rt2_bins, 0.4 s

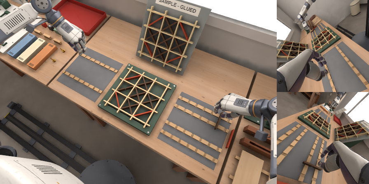R 616 -338 64, 0 8 -100, 9 99 8, 5, tips 15 32 125, 16 61 126, 7 43 74, -10 40 66, -22 39 59. L 550 348 139, 0 0 -100, -2 100 0, 17, tips 15 -31 124, 24 -62 125, 6 -62 125, -10 -40 66, -21 -39 59. Camera 262 -196 740, 36 27 -89, 52 -85 -5

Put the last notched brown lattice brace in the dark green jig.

0 131 119 116 129 128 126 241 128 128 128 128 128 128 128 128 128 128 128 128 128 128 128 128 128 128 128 128 128 211 128 128 128 128 128 128 128 128 128 128 128 128 128 128 128
